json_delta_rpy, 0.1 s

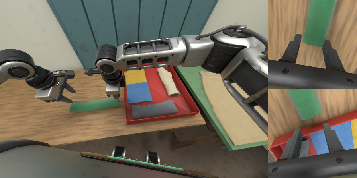R 354 130 927, 16 9 -98, 96 20 18, 42. L 302 335 927, 18 -3 -98, -96 -21 -17, 43. Base. Head 8 52. Camera 114 11 1277, 61 8 -79, 14 -99 0

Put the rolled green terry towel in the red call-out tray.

{"base": {"forward": 0.0, "left": 0.0, "turn_left": 1.3}}
